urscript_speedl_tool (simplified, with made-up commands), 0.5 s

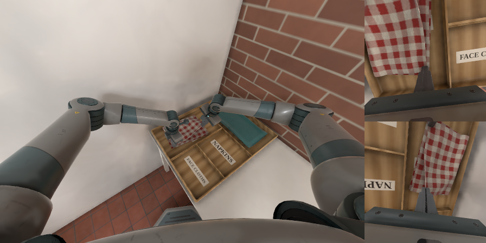R 140 697 540, -15 96 23, -53 -27 80, 2. L -52 756 420, 0 100 0, 55 0 -83, 0. Base. Head -7 51. Camera 1579, 0 78 63, 100 0 0

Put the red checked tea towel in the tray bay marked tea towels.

right: speedl(in_tool([0.000, -0.032, 0.035, -0.13, 0.00, 0.00]), a=5)
right: rq_move(255)
left: speedl(in_tool([0.000, 0.000, 0.000, 0.00, 0.00, 0.00]), a=5)
left: rq_move(255)
set_base([0.000, 0.000, 0.000])
set_head([0.00, 0.00])
